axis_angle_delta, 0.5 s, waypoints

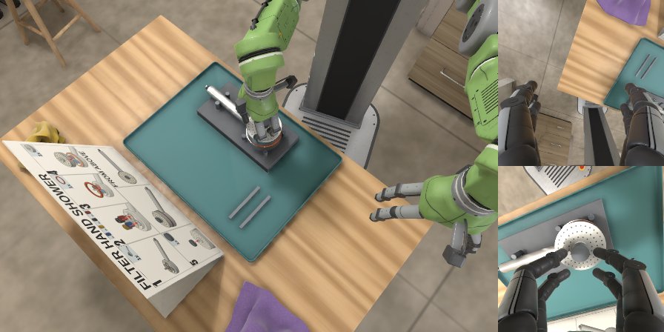R 463 -165 108, 0 0 -100, 64 77 0, 38, tips 18 -27 147, 18 26 147, -18 26 147, -18 -26 146. L 632 188 294, 0 0 -100, 0 -100 0, 126, tips 18 74 147, 18 -74 147, -18 -74 147, -18 74 147. Base. Camera 869 -19 887, -35 -15 -92, -37 93 -1

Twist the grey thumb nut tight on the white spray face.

right position: 0.1 1.9 0.0; rotation: 0.00 0.00 1.00 67.0; gripper: 3.8; thumb: 0.0 -0.1 0.0; index: 0.0 0.0 0.0; middle: 0.0 0.0 0.0; ring: 0.0 0.0 0.0
left position: 0.0 0.0 0.0
base: 0.0 0.0 0.0
